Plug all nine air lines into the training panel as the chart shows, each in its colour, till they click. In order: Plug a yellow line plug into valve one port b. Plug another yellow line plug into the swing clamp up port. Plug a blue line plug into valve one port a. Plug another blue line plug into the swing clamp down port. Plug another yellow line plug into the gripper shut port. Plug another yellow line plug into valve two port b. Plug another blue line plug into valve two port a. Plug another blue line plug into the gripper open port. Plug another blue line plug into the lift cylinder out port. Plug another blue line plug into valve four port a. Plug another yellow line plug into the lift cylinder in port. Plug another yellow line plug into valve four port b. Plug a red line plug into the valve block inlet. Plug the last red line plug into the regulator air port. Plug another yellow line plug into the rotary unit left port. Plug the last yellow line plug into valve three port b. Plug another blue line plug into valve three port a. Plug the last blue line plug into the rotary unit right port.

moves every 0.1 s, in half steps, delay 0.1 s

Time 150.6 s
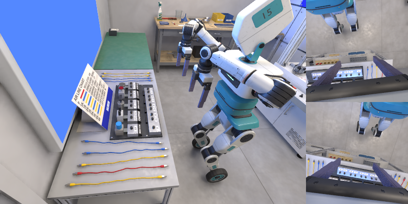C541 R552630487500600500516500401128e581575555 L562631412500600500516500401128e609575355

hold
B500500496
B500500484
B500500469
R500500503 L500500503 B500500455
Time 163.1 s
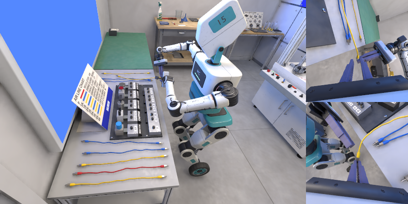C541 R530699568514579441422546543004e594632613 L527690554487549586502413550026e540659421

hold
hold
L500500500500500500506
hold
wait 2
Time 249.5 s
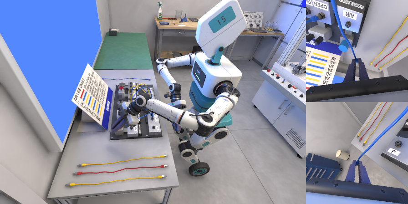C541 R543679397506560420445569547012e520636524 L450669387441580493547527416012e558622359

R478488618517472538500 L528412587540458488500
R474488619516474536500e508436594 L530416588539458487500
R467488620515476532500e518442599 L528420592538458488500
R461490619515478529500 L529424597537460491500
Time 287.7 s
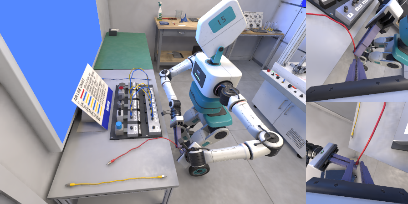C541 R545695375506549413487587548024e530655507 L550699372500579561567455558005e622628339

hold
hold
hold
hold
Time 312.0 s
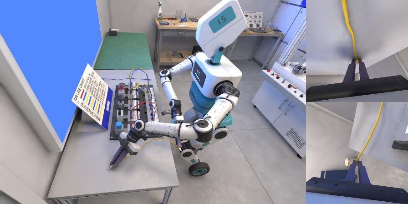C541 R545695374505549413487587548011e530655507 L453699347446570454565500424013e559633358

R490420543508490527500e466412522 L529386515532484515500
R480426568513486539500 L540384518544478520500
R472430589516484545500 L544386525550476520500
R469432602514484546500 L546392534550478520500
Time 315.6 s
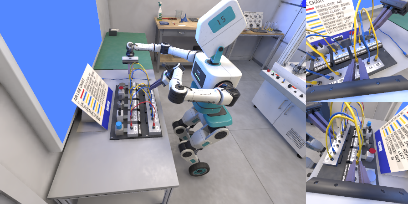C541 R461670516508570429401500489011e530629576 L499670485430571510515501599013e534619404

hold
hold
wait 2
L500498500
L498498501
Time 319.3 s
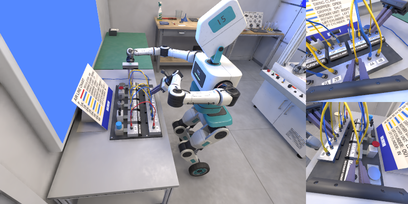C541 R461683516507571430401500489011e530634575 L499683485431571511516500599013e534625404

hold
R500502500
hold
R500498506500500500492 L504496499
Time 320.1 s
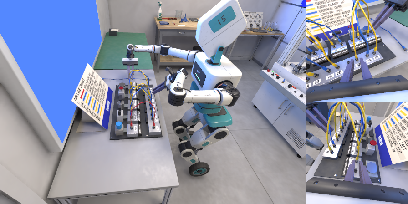C541 R460675525506571430400501493016e530631576 L508676485431571513516497599025e534622404

R538494568515548481500 L536488550539500484500
R559510560516552478500 L527504570546502483500
R576522559516552478500 L526512584551506482500
R587526559516552478500 L530514588551508482500
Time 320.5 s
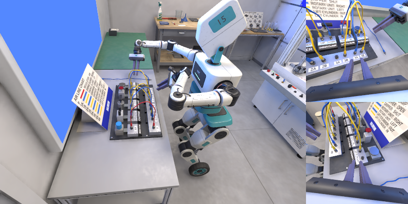C541 R468674538494578438404512524016e545628594 L515674495438571532515471594027e534628401

R589526555516552478500 L533510583545510482500e508564493
R582524548517552477500 L532506573538514480500
R568518538519550476500 L529502557531514481500
R556514530520550477500 L524500545525514480500
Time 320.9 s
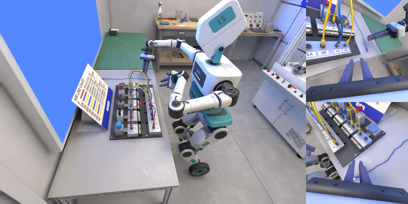C541 R486680550484587453424520562016e567627608 L522676512451564559514439578027e536642400

R547512526520550477500 L520500538521514481500
R540510521520550477500 L516500534520514483500
R533510519520552477500 L514498531518514481500
R529510515521552479500 L511498528518512481500e506512492
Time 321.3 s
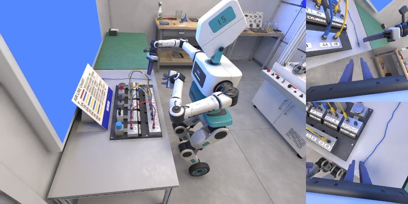C541 R498683557485596475461518591016e573626610 L527676522469558575511424564027e538649398

R526512514521552479500e472488490 L511500528517512483500e503504495
R525514513521550479500 L508502527515510484500e504514499
R518520511518544481500 L503504527514508485500
R514526507515536484500 L503506527512508487500
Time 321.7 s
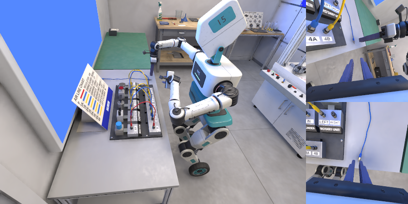C541 R503685560495600494500506600016e568625608 L529676528482552584505416553027e539652397

R508518503508522491500 L502504517508504493500
R503506500 L500502506
L500500500
hold
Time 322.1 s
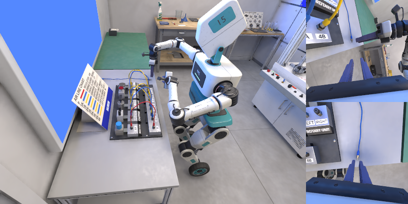C541 R505689560500600500514500599016e564625606 L529677531487549586503413549027e539654399

hold
hold
L502502499
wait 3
R503526503500496500500
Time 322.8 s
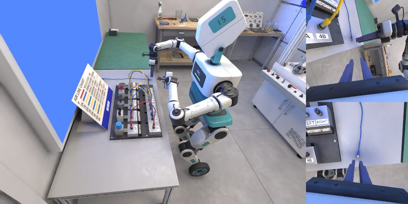C541 R505688560500600500514500599016e564625606 L529677531487549586503413549027e540654398

R505550503500492500500
R504558505500492500500
R503552503500496500484
R501532502
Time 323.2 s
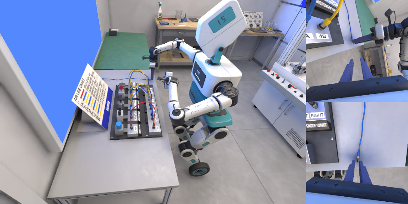C541 R505697561500600500509500600016e565627607 L529677531487549586503413550027e540654398

hold
hold
hold
hold
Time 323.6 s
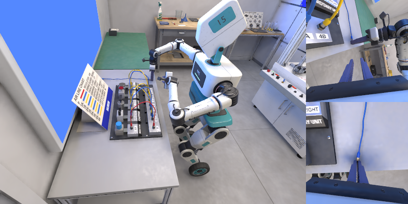C541 R505701561500600500509500600004e565628607 L529677531487549586503413549027e540654398

R503498500499498498500 L501502502
R523482501490484495500 L501504507
R542468503481470493500 L501506513
R539474505471458491500 L503508519
R522486504465452488500 L503512527
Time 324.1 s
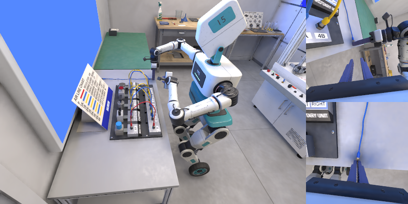C541 R509698561502600495501505600004e570627609 L529678532487549586503413549027e539655400

R505492503463450488500 L499518533
R500496503460450490500 L499520535
R503498503459452499500 L497522540e499508538
R509500508458454507500 L493526543e499506541
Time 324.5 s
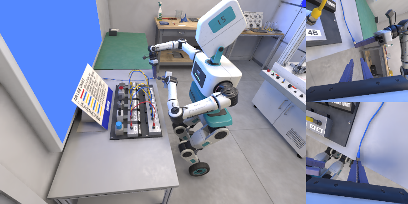C541 R513695562516595472468532589004e571628609 L530681538487549586503413550027e539658407

R530506516458458519500 L490526546
R552514523459464529500 L489528545
R571518523467470535500 L489524542
R574520517477476534500 L489520533500500500500
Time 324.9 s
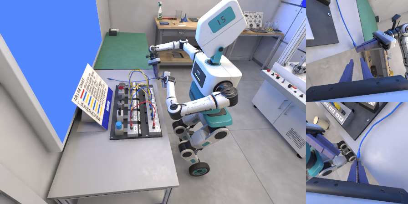C541 R519696565521583447435552556004e579629611 L528687549487549586503413550027e540660416

R548512509489486521500 L492512518
R515504502495496507500
hold
hold
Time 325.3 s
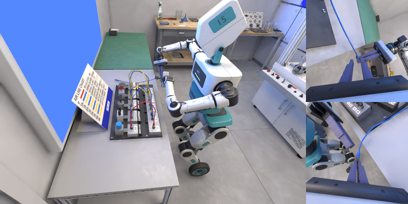C541 R529699568513579440422545543004e593628613 L526690554487549586503413550027e540660421

hold
L497510521
L493520541e504498541
L494524548e506498546
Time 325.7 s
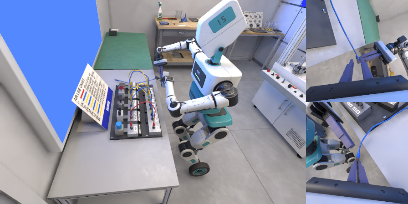C541 R529699568513579440422546543004e593628613 L526691555487549586503413550027e540661422

L495522539e507500542
L497514524
hold
hold
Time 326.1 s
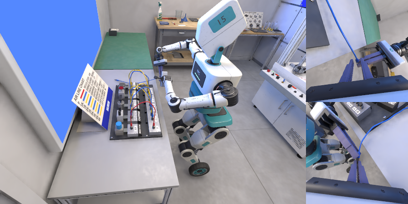C541 R529699568513579440422546543004e593627613 L525695564487549586503413550027e542660431

L500500497500500500473
hold
L500500500
hold
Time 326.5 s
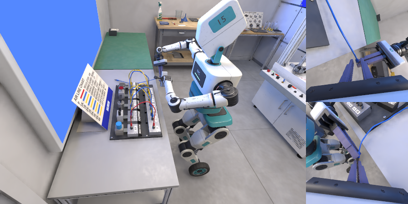C541 R529699568513579440422546543004e593627613 L525695564487549586503413550027e542660431

hold
hold
hold
hold
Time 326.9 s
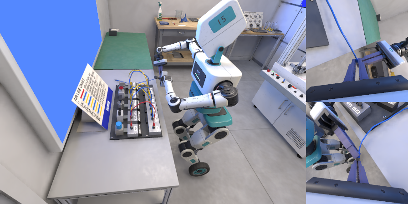C541 R529699568513579440422546543004e593627613 L525695564487549586503413549011e542660431

R500498500500498500514
hold
R500500500500500500500
hold
hold
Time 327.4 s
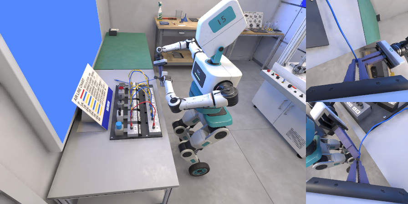C541 R529699568513579440422546543017e593627613 L525695564487549586503413550011e542661431

hold
R488488508504492505505
R463470522511478512500
R439462524517466520500
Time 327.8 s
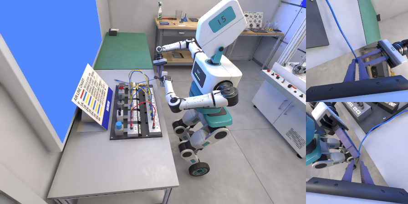C541 R527697569514581443419543540023e592627613 L525695564487549586503413550011e542660431

R425468518524456524500
R421476511527452527500
R419482505526452530500
R419486502526452530500e435490480 Le500502500
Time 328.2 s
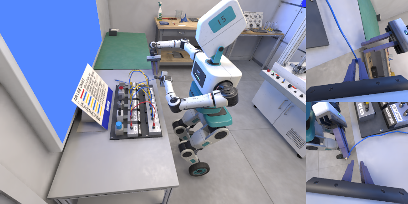C541 R513691572514590460405524520023e578628611 L525695564487549586503413550011e542660431

R418486498526450530500
R417486496526452530500
R418492492526452530500
R416492489526452530500
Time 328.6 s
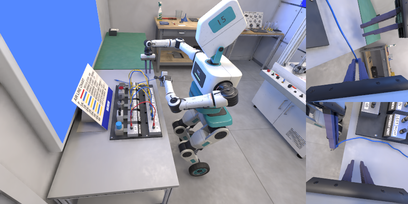C541 R493688572502599484402499481023e564626606 L525695564487549586503413550011e542661431

R413490486525452531500
R409490481525452531500
R406490478526452533500
R401488472526454533500
